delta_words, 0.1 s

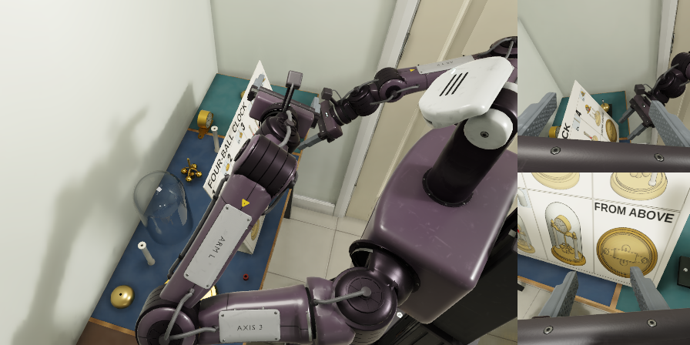R 115 921 763, -79 61 -9, -10 1 99, 61. L 56 594 609, 16 36 92, 92 27 -27, 110. Base. Camera 1017, 0 82 57, 100 0 0

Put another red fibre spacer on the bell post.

R left 9 down 7 near 55 ccw 8 tipleft 1 L right 1 tipaway 0 B500500500
